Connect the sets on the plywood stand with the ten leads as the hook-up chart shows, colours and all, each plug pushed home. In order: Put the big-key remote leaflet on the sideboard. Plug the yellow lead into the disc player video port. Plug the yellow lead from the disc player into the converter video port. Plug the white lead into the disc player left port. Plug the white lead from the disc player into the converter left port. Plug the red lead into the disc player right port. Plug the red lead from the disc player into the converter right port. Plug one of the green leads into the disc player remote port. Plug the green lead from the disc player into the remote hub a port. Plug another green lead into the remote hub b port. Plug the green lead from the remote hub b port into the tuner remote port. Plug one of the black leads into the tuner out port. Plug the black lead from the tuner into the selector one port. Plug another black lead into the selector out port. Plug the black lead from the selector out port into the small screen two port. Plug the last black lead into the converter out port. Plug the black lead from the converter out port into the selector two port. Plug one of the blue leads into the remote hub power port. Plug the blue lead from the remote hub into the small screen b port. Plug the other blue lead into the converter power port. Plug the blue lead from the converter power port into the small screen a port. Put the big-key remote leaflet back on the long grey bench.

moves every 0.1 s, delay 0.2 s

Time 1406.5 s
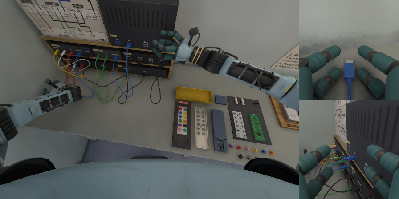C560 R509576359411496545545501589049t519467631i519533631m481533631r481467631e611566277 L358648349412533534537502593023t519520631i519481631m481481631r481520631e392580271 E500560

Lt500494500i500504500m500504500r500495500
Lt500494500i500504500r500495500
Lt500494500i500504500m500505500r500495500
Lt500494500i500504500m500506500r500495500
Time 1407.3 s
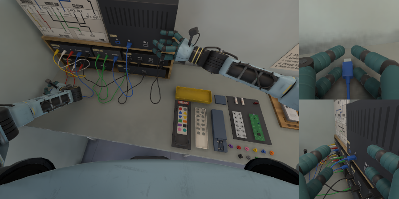C560 R509576359411496545545500589049t519467631i519533631m481533631r481467631e611567277 L358648349412532534537502593006t519509631i519487631m481482632r481513632e392581271 E500560

Li500505500
Li500506500m500501500
Lt500497498i500504498m500505498r500496499
Lt500492496i500510495m500512496r500490496
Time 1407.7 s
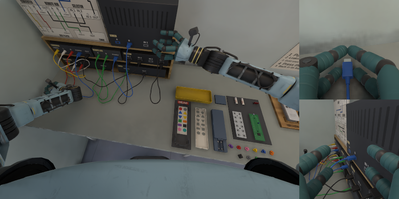C560 R509576359411496545545501589049t519467631i519533631m481533631r481467631e611567277 L358648349412532534537502593000t519505631i519491631m481482631r481514631e392581271 E500560

Lt500488494i500516491m500519493r500483493
Lt500487493i500518489m500521491r500482491
Lt500488494i500518490r500483492
hold
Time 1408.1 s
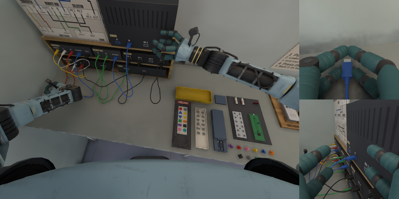C560 R509576359411496545545500589049t519467631i519533631m481533631r481467631e611567277 L358648349412532534537502593000t519503630i519493631m481483631r481511630e392581271 E500560

L500499499500500500500t500487493i500520489m500522490r500482491
Lt500480488i500529481m500532482r500472483
L501498499t500478485i500533476m500536478r500468479
L502493498501501501500
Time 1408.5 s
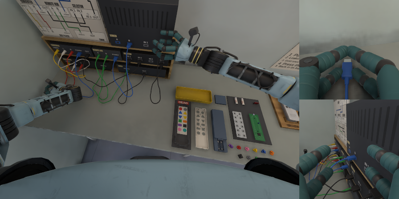C560 R509576359411496545545501589049t519467631i519533631m481533631r481467631e611567277 L358648349412532534537503593000t519503630i519493631m481484631r481511630e392581271 E500560

L504487497501502502500
L506481497502504503500t500479486
L509478497502506504500
L515473497503509505500
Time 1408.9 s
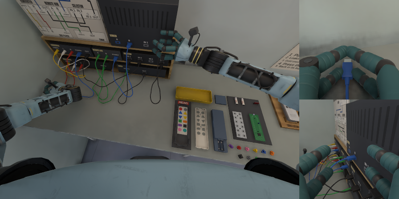C560 R509576359411496545545501589049t519467631i519533631m481533631r481467631e611566277 L359646349412531535538502592000t519502629i519493631m481484631r481511630e391580270 E500560

L520469496503512505500
L526466494504515506500
L530464492504516507500
L532465490504517507500
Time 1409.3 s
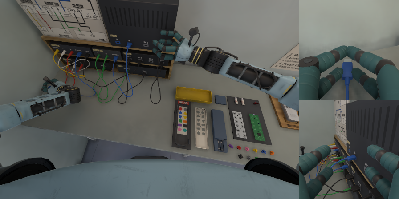C560 R509576359411496545545501589049t519467631i519533631m481533631r481467631e611567277 L364637348415526545547502588000t519502629i519493631m481484631r481511630e387576267 E500560

L532466490504517506500
L533468490505518505500
L534469491505519504500
L535470492505519504500
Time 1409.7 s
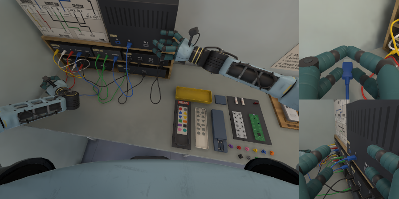C560 R509576359411496545545500589049t519467631i519533631m481533631r481467631e611567277 L374626346423519561563502578000t519502629i519493631m481484631r481511630e381570260 E500560

L535470493505519504500
L534471495504519503500
L533472496504519503500
L533474497504519503500
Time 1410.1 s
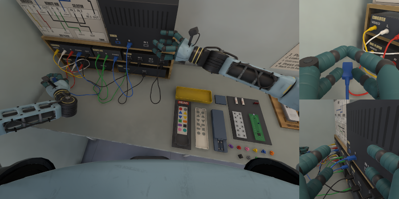C560 R509576359411496545545500589049t519467631i519533631m481533631r481467631e611567277 L387616344439512578579501561000t519502629i519493631m481484631r481511630e377564253 E500560

L534475497505519503500
L536477497504519503500
L538479497504519503500
L539480499502519502500
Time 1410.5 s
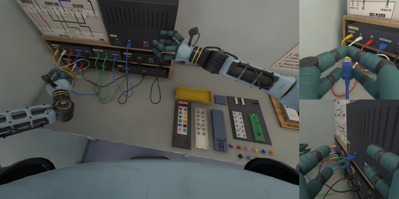C560 R509576359411496545545500589049t519467631i519533631m481533631r481467631e611567277 L396608343454508588589501546000t519502629i519493631m481484631r481511630e375561250 E500560

L540481501501518501500
L541481505499517500500
L542482508498517500500
L544483510498517500500
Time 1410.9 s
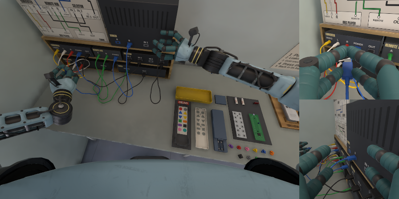C560 R509576359411496545545500589049t519467631i519533631m481533631r481467631e611567277 L411601344474505596597503526000t519502629i519493631m481484631r481511630e374558247 E500560

L547484511498517500500
L547484512498516499500
L545485512498515499500
L539488510498513499500
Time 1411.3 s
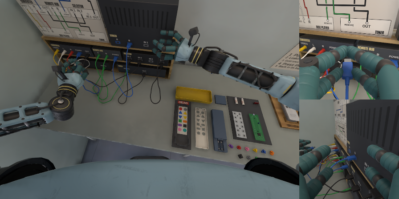C560 R509576359411496545545501589049t519467631i519533631m481533631r481467631e611567277 L425596347491508599600503508000t519502629i519493631m481484631r481511630e375559249 E500560

L531491508498511500500
L523494505499508500500
L516497503499505500500
L510498502500503500500
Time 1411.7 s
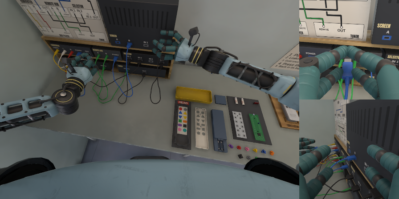C560 R509576359411496545545501589049t519467631i519533631m481533631r481467631e611567277 L436594350503510599600502497000t519502629i519493631m481484631r481511630e375560252 E500560

hold
L502499500500501500500
hold
hold
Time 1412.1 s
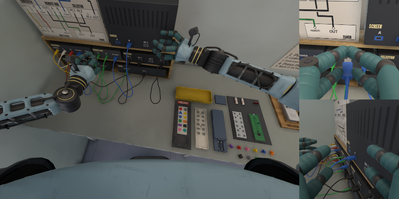C560 R509576359411496545545501589049t519467631i519533631m481533631r481467631e611566277 L439593351506510599600502493000t519502629i519493631m481484631r481511630e376560254 E500560

hold
hold
hold
hold
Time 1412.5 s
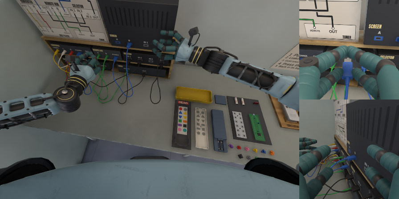C560 R509576359411496545545501589049t519467631i519533631m481533631r481467631e611567277 L439593351507510599600502493000t519502629i519493631m481484631r481511630e376560253 E500560

hold
hold
hold
hold
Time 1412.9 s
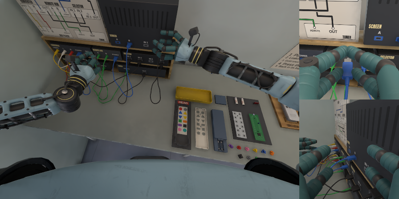C560 R509576359411496545545501589049t519467631i519533631m481533631r481467631e611566277 L439593351507510599600502493000t519502629i519493631m481484631r481511630e376560253 E500560

hold
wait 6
L504498499e501498505
L508497500499501500500
L515496503497501500500
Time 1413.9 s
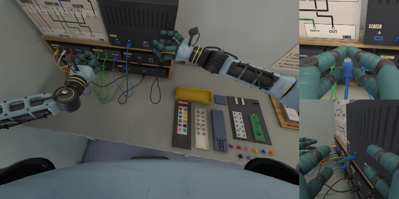C560 R509576359411496545545501589049t519467631i519533631m481533631r481467631e611567277 L439593351507510599600502493000t519502629i519493631m481484631r481511630e376560254 E500560

L521494507496502501500
L526493511494503501500
L528491515493503501500e511497528
L529491517493504501500e514489534
